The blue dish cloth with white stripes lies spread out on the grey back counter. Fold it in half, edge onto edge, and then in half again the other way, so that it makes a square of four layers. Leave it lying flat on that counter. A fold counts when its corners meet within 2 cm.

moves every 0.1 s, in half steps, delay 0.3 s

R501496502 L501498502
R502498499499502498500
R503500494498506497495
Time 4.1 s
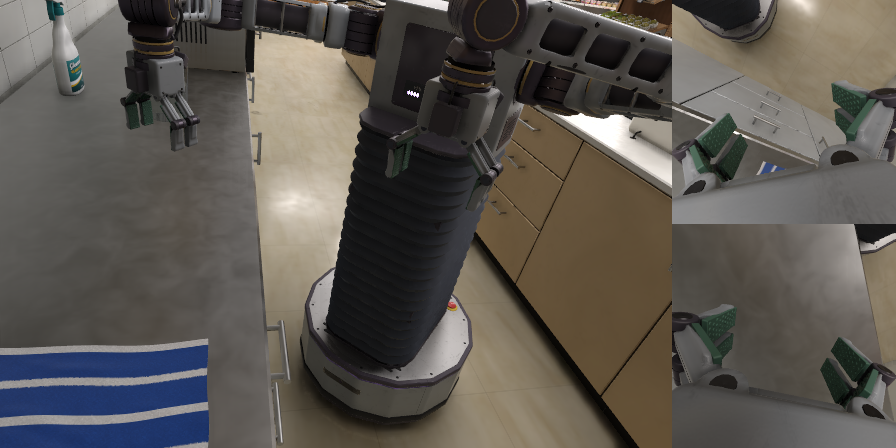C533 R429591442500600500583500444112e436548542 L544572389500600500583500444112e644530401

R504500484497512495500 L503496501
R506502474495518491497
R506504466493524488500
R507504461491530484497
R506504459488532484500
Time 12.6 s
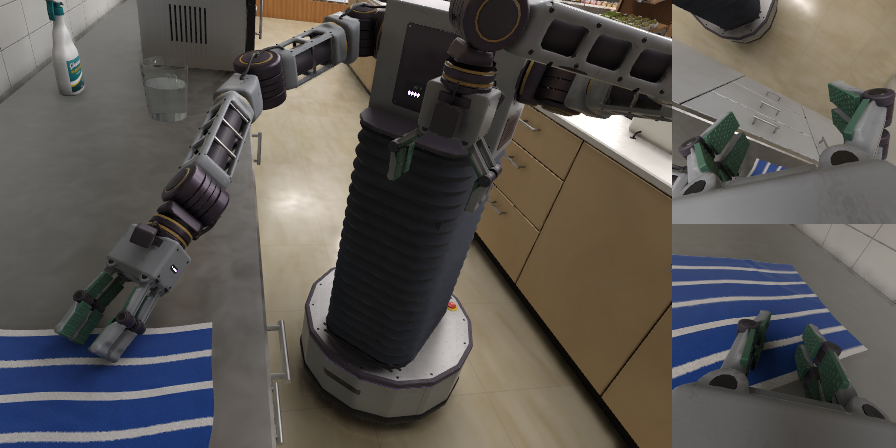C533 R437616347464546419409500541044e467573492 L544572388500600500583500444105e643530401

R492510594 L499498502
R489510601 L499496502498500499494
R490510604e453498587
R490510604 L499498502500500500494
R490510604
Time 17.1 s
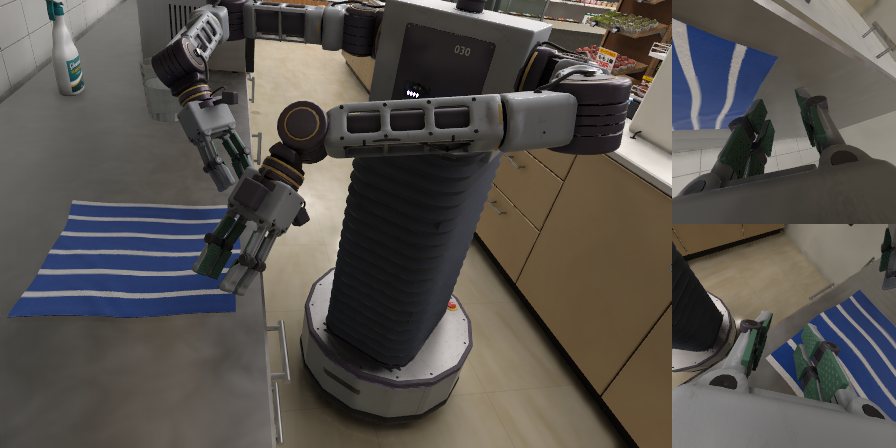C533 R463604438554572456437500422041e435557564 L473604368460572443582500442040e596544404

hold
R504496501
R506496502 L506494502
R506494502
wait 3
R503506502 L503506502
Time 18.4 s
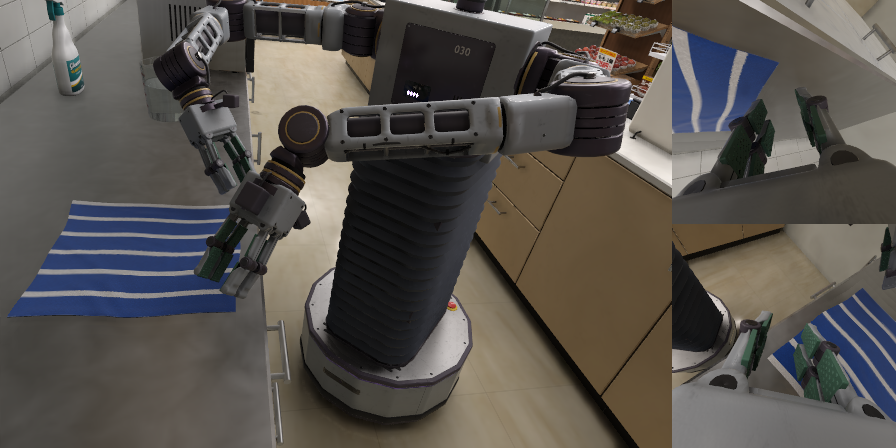C533 R464608439554572456437500422041e435558565 L474608369460572443582500442040e596545404

R502526504 L503524502
R502518501 L504518501
R504512501 L504512501
R503510502 L504508501
hold
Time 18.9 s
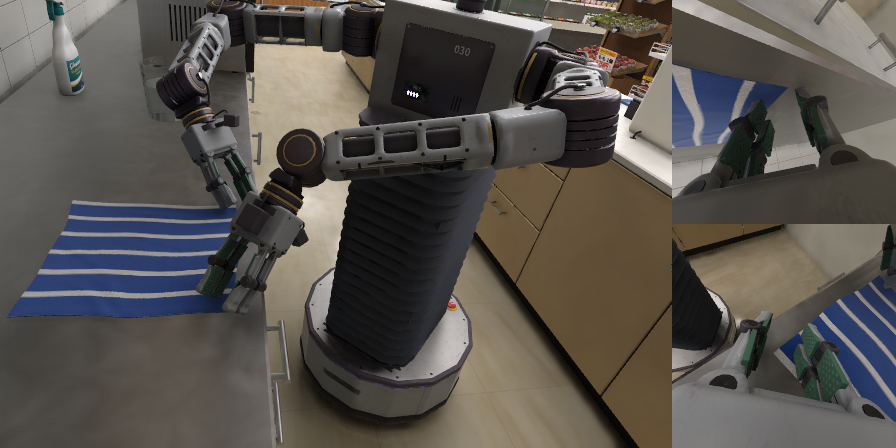C533 R464617440554572456437500422041e436561566 L474616370460572443582500442040e595548404

hold
R501508498503500499492 L501508503501500498493
R499508497503500499481 L498508503501500498483
R497508493 L496508507
R497508493504500498488 L497508505499500497480
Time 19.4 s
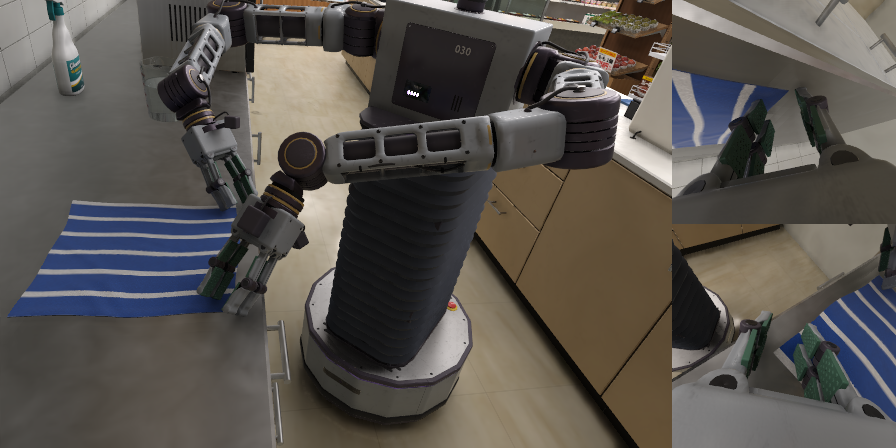C533 R464617440554572455437499422041e436561566 L474616370459571443582501442040e595549404

R497508493 L497506505
R497506493503500499493 L495506504499500497492
R497506493 L494506506
R496504495503500499495 L497504505501498498495
R496504495 L497504505
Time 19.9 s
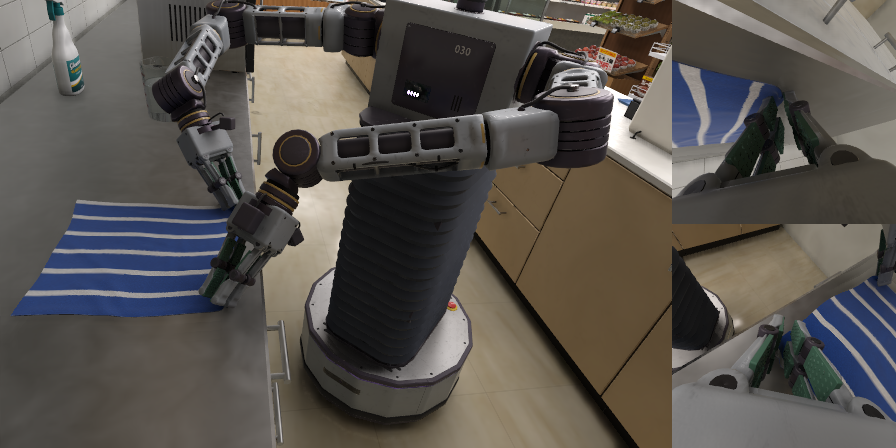C533 R462617438554571455437499423010e436561563 L472616372459572443582500442010e593550405

R498504496 L498504503
hold
L502502501
R502496501 L502494501
R501488503 L501486498
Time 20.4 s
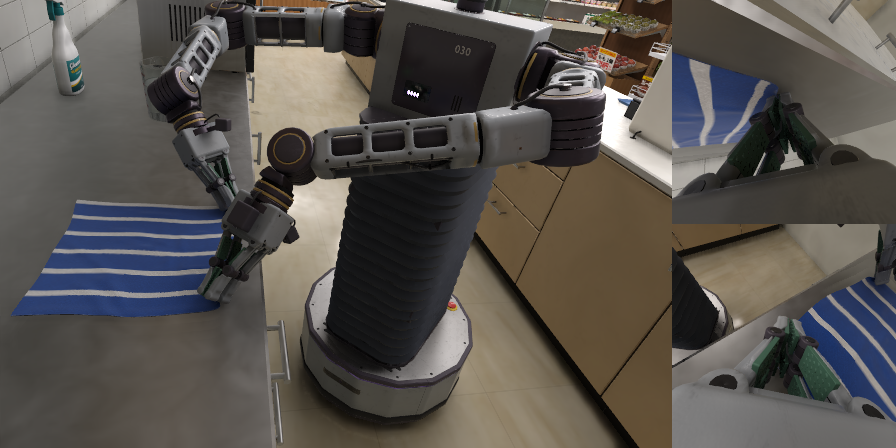C533 R461617436554572456437500423002e435562561 L470617373460572443582500443002e591550406

R502478504 L502478497
R504474505 L504476498
R505482503 L504482501
hold
hold
L503498499
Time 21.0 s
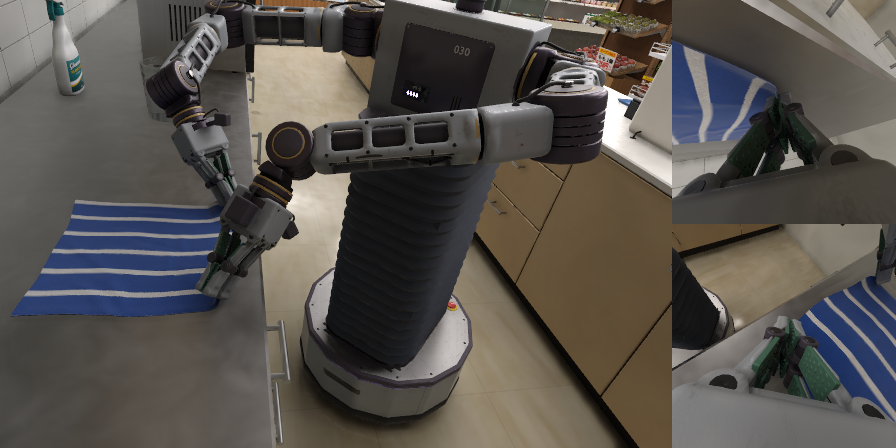C533 R461614437554572456437500423002e435561563 L470613372460572443582500443002e591548406

hold
hold
R512496508 L513496506
R523494516 L524494514
R538494526 L539494524
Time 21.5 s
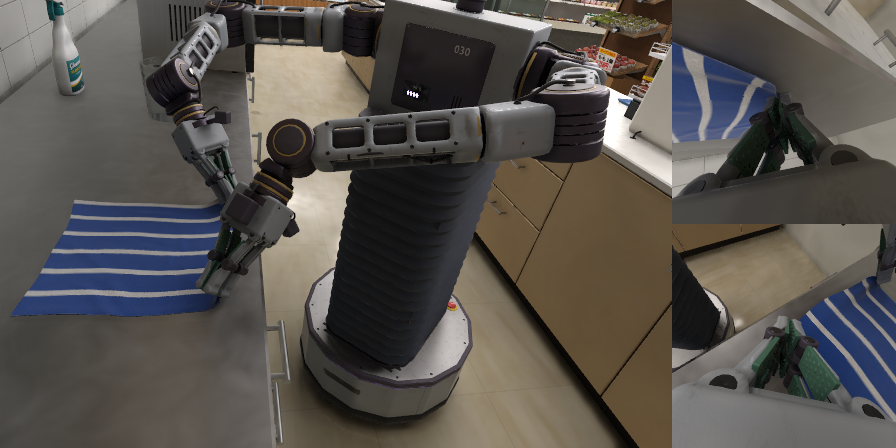C533 R461613437554572456437500423002e435561563 L470613372460572443582500443002e592548406

R552492538e502490526 L553492536
R565492547500498500500 L565492544
R575490550 L574492548
R578492553 L579494551
R576490552 L577494550
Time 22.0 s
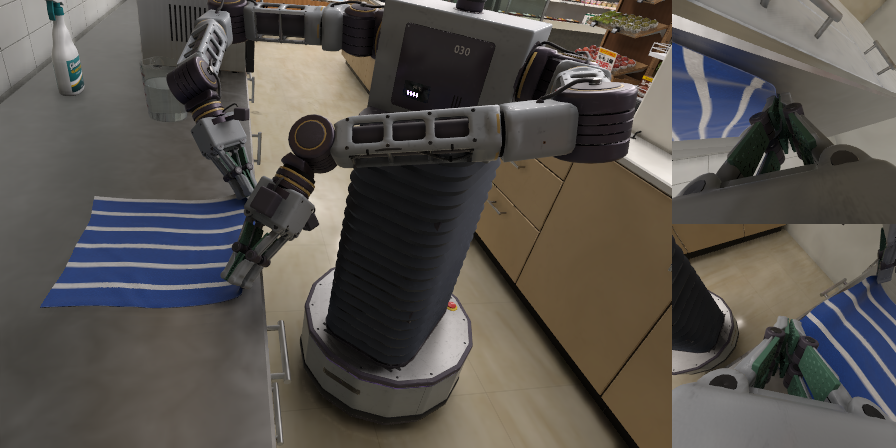C533 R472612445554572456437500423002e436559570 L481612380460572443582500442002e602545402

R568492549 L569494544
R557494541 L557494536
R541494528 L543496526
R526496518 L528498516
R516496508 L513498509
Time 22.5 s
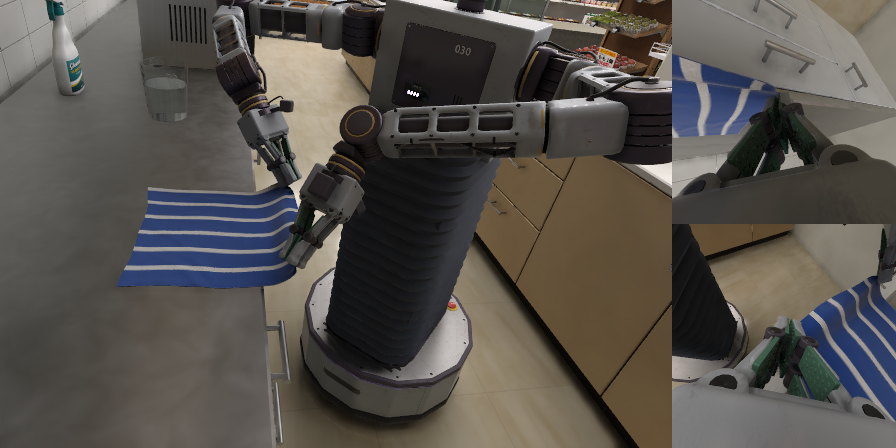C533 R489611457554572456437500423002e438558580 L499610391460572443582500442002e615542399

hold
hold
hold
R502498501
R499492502500502500500 L500492500
R493484500501506498500 L496484499499502502500
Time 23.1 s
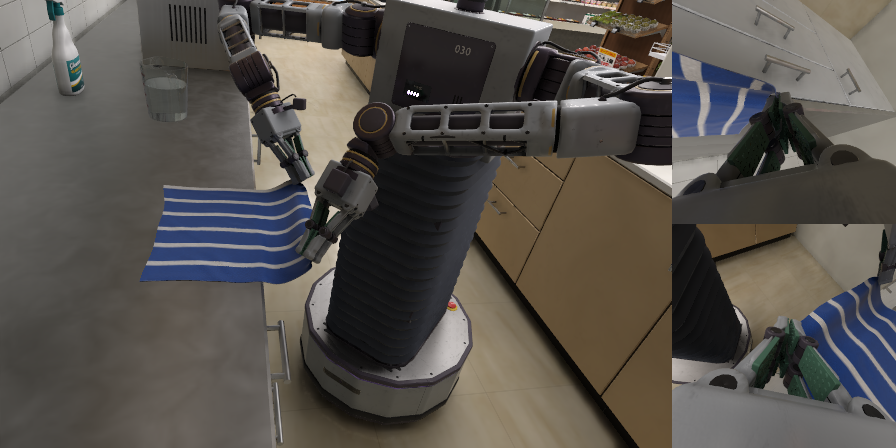C533 R494611460554572456437500422002e439557582 L503610395460572443582500443002e619541399

R482472498502510497500 L487470498
R472458495504516493500 L476456496
R463446494504522491500 L466446494499502502500
R455438491505526489500 L458440494497504501500
R452438492506528487500 L456438494
R450444492506532487500 L456442494498502503500
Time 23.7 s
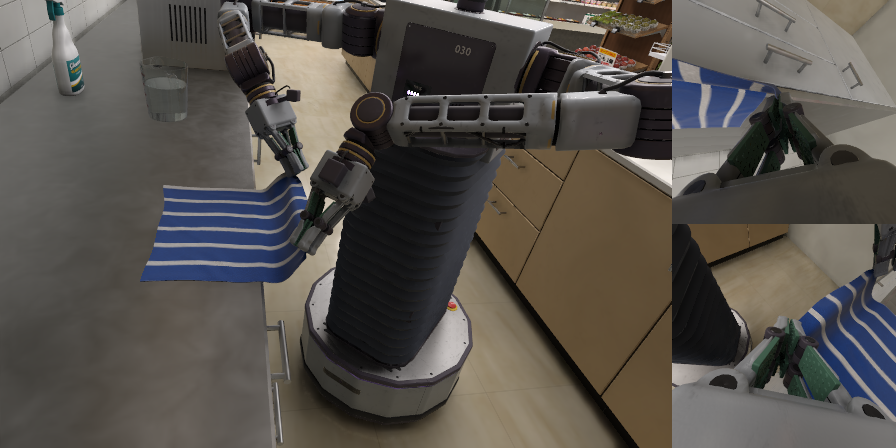C533 R490605460553571453431504428002e440556585 L500605394459572443581500442002e618539399

R447452493506534487500 L455452491498504503500
R450462492506534487500 L455462491496504502500
R445474492506534487500 L451470494496504502500
R442484492506534487500 L451482494498504503500
R442496492507534486500 L450496492498504503500
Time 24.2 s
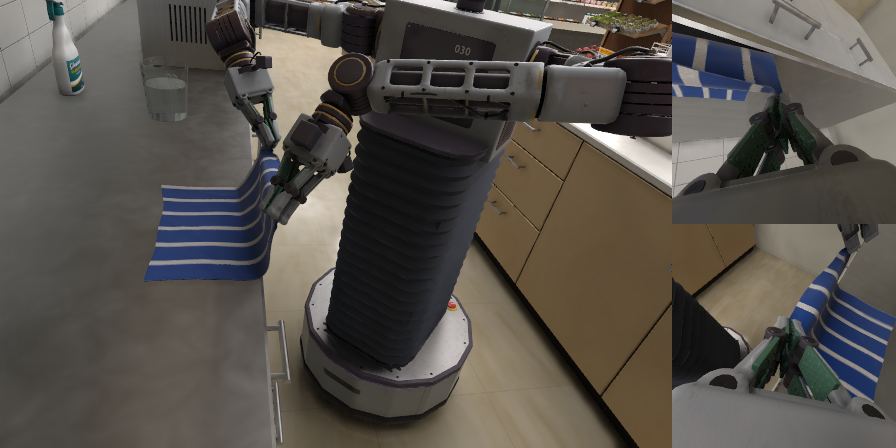C533 R474589457545568442413518453002e442553592 L486589392457570444579500439002e607534402

R441510494507534486500 L450508492496504502500
R443524495506536487500 L450522492496504502500
R443536495506536487500 L450536492498504503500
R443546495506534487500 L450546492498504503500
R443550495505532489500 L451550494496504502500
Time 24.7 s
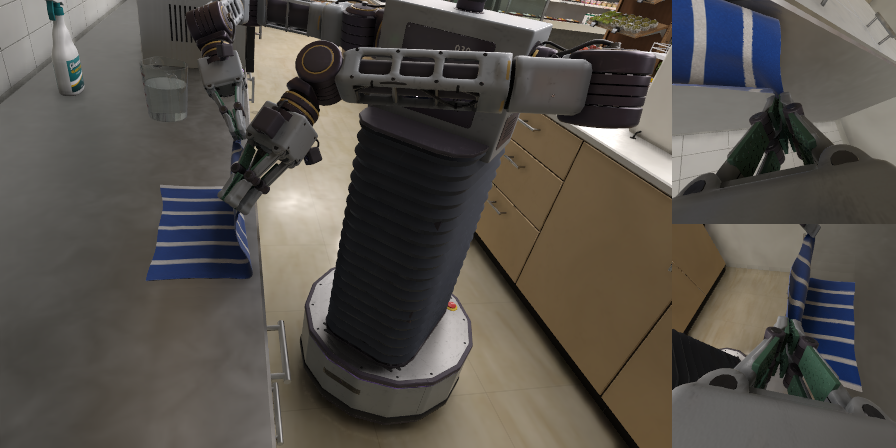C533 R459588455535566434407531481002e443553594 L472587390454569444578500437002e598535405

R447552496507528490500 L454550493496504502500
R449552497506524492500 L454550493
R455548499504522493500 L460548495498502503500
R462540499503518495500 L467540495498502503500
R472530498502512497500 L476530496
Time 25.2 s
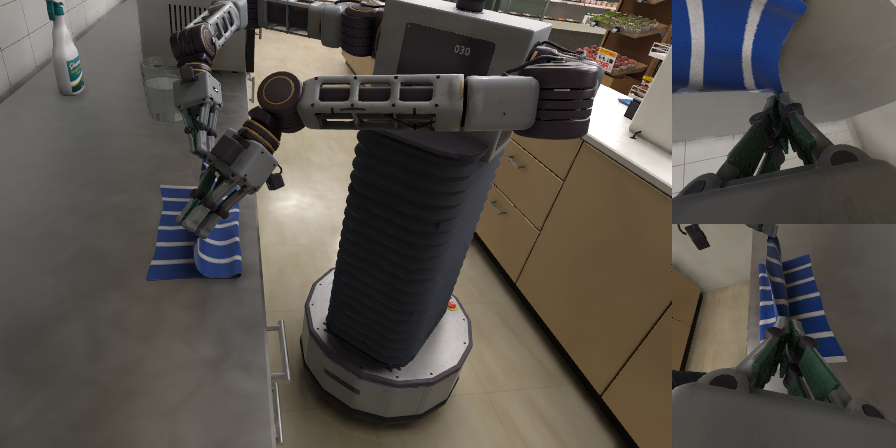C533 R441603453521567429411544514002e443555594 L456601388451567444575500434002e582545412

R481520499502508497500 L485518497499502502500
R492510502503506499500 L494510498
R499502502502502501500 L500502500
L503498499
hold
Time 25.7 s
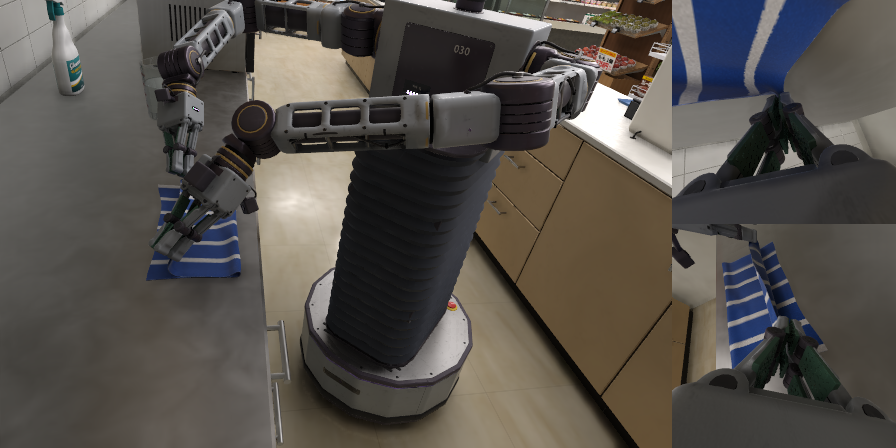C533 R432612452516567428416548526002e442556592 L448610387450566444575500433002e576551416

hold
hold
R508486503 L509486501498498499500
R515472506 L518472502498494499500
R526452508 L530454506500490500500
R534438511 L539440510500490500500
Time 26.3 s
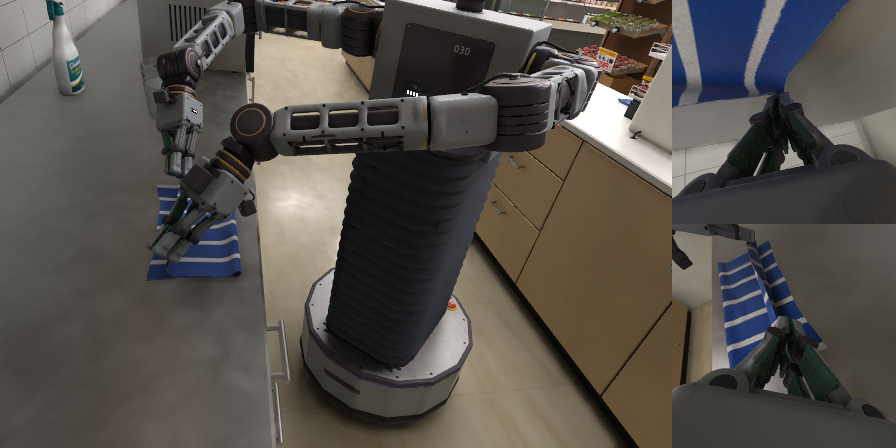C533 R432612452515568428416547527002e442556592 L448611387450566444575500433002e576551416

R540430512 L548432511500490500500
R544430513 L553432511500490500500
R543432512 L554438513
R538440511 L550448512
R518462505 L528468505
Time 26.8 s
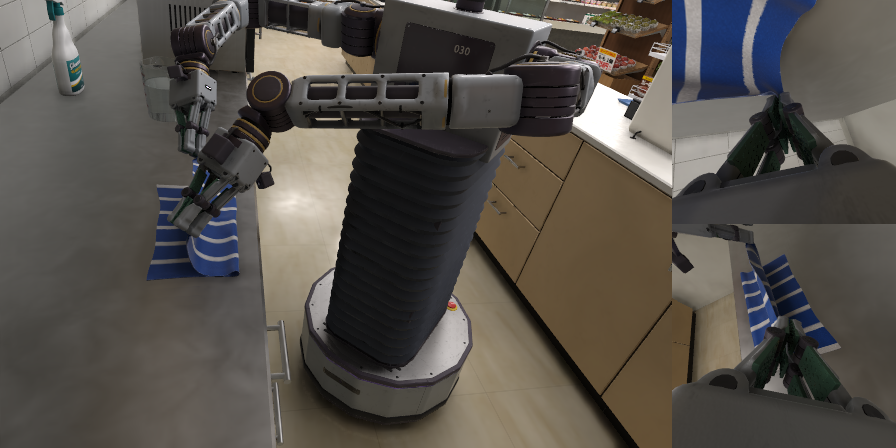C533 R441596455514568428416547527002e445553597 L458595390455565439580500440002e584541411

R496486499 L506488499
R473514494 L481512492
R458534491 L466530489
R456548490 L462542489
R461554490 L463546487
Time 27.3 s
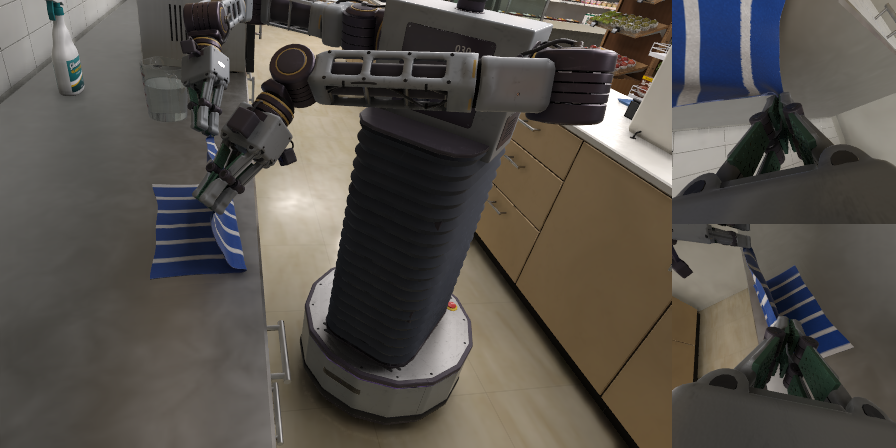C533 R445589456515568428416547527002e445553598 L464588391455566439581500441002e589536409

R462556491 L466548489
R466554494 L470548491
R470548494 L474546492
R475544495 L478542493
R482532498 L486530495
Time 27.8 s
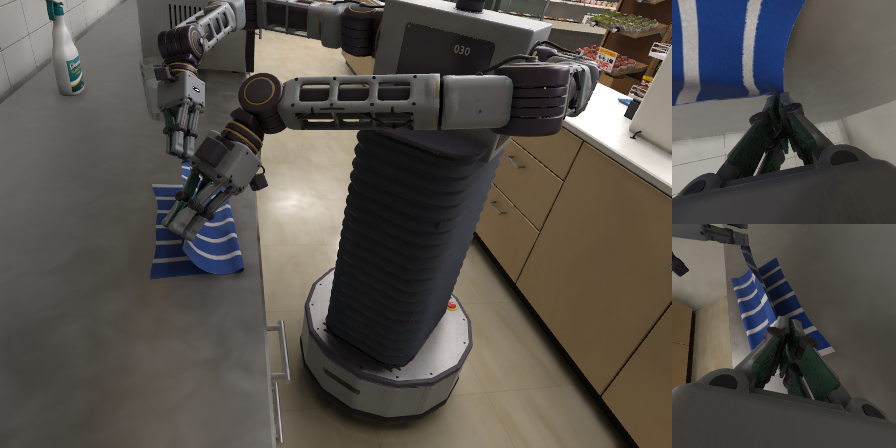C533 R433603453516568428416548526002e443555594 L453601388456566439581500441002e579544414

R490520500e492496487 L492518497
R494508501e493492488 L499506497
L503500499
hold
hold
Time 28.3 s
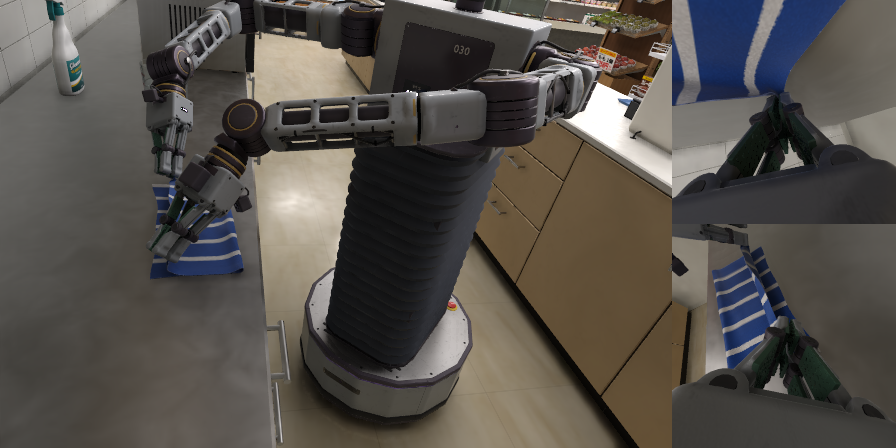C533 R427612451515567428416548526002e441556590 L447611386456566439581500441002e572551418

R499498502
R494498501500500500510 L504498501500500500510
R492496502500500500507 L502498501500500500507
R494496501502500501520 L501496503500500500517
R497496501
R500494500499500502526 L502494501500500500524
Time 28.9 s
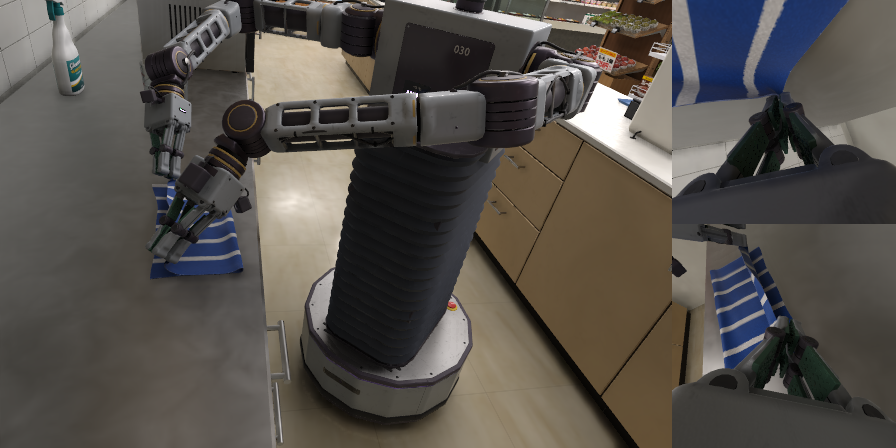C533 R426613451515567428416548527006e441556590 L447611386456566439581500441011e572551419

R498488499 L500488500
R497482498 L497482501
R497476498 L496478499
R497476498 L497476498
L499482497
